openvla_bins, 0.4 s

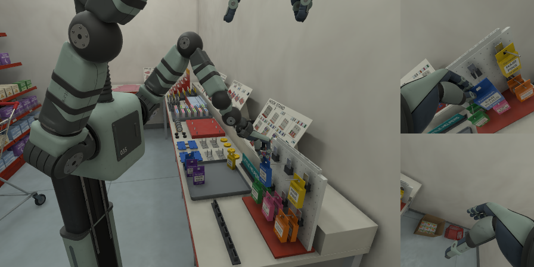R 90 -170 334, 0 93 38, 96 10 -26, 81, tips 13 -10 103, 18 89 104, 3 89 105, -11 90 102. L 236 92 870, 16 97 17, -95 20 -23, 0, tips 12 -34 105, 20 -44 106, 5 -46 106, -8 -35 49. Base. Camera 1523, 0 -93 -38

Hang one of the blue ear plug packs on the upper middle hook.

128 128 128 128 128 128 255 128 128 128 128 128 128 128 128 128 128 128 128 130 130 124 129 133 130 0 128 128 128 128 128 128 128 128 128 128 128 128 128 128 128
